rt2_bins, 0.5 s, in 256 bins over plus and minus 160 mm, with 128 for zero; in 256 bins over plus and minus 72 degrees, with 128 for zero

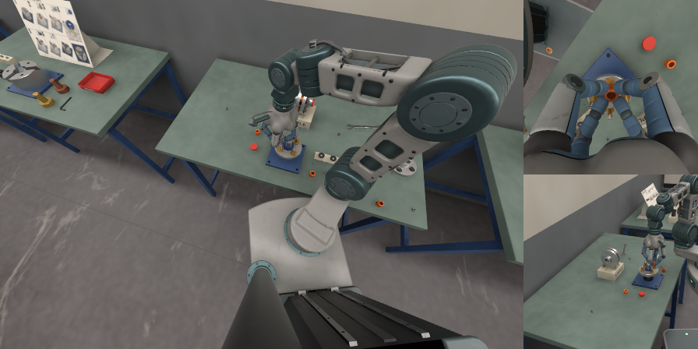R 381 65 156, 0 1 -100, 91 -40 0, 18, tips 0 -17 156, 19 0 155, 0 19 157, -18 0 156. Base. Camera 0 158 684, 42 -4 -91, -9 -100 0

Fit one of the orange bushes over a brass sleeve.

0 129 119 121 128 128 129 250 128 128 128 128 128 128 128 128 128 128 128 128 128 128 128
